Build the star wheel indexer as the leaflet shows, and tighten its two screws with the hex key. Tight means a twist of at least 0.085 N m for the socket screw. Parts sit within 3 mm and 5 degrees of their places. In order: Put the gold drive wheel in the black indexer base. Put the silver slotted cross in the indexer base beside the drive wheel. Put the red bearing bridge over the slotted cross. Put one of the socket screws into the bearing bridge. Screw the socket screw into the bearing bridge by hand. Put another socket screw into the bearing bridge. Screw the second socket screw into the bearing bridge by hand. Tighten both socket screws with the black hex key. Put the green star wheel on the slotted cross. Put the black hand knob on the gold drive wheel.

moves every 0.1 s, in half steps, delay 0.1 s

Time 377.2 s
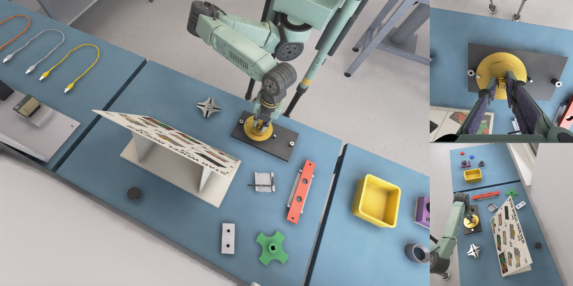C566 R542674346500600500596500470019e489623419

R501496502
hold
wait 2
R500496500
R500498500
R500500500
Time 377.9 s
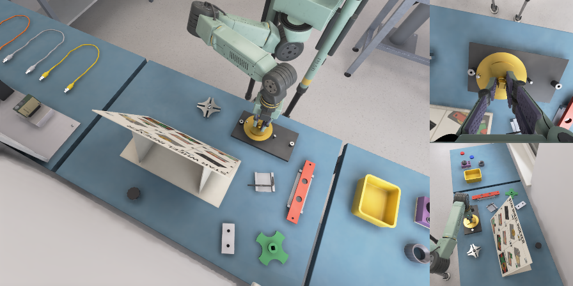C566 R542674346500600501595500470019e489624418

hold
R500498500
R500498500
R500500500
hold
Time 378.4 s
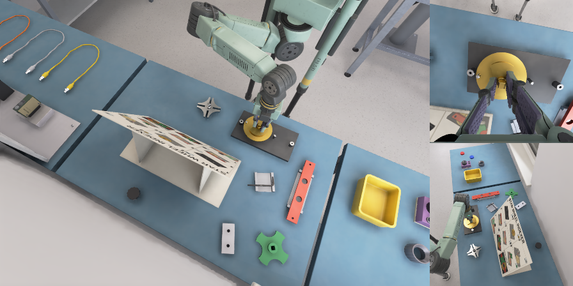C566 R542675346500600501595500470019e488624418

R500498500
R500498500
R500498500
R500498500
R500498500
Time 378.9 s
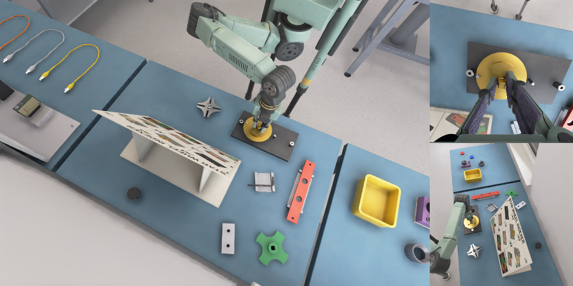C566 R542676346500600501595500470019e488625418

R500500500
hold
R500498500
R500498500
R500500500
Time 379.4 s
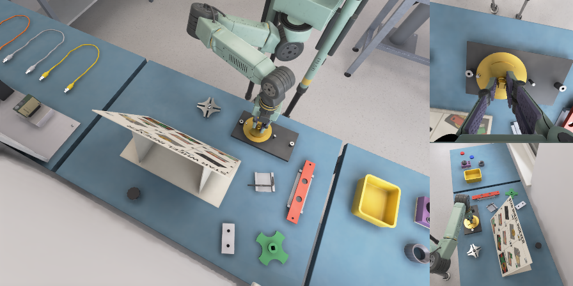C566 R542677346500600501595500470019e488625418

R500500500
R500500500
hold
R500498500
R500498500
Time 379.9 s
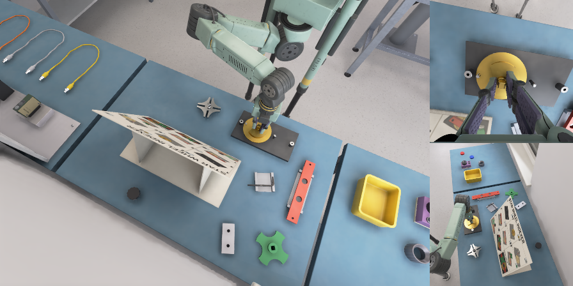C566 R542678346500600501595500470019e488626418

R500498500
R500498500
R500498500
R500498500
R500498500
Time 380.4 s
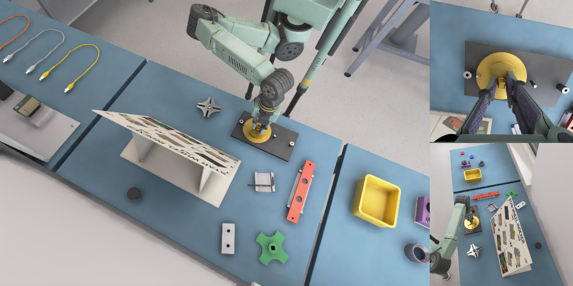C566 R542679346500600501595500470019e488626418

R500498500
R500498500
R500500500
R500502500
R500496500
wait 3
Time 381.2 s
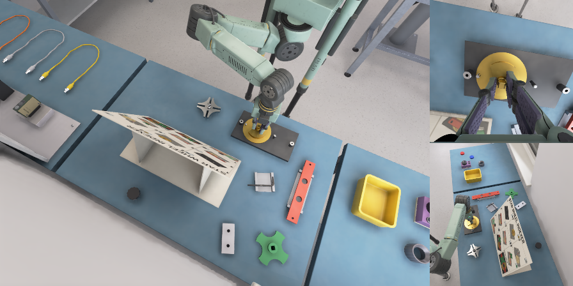C566 R542679346500600500595500470019e488626418

hold
hold
hold
R500498500
R500500500
hold
R502500499
hold
hold
R500496500
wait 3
R500500500500500500515
hold
hold
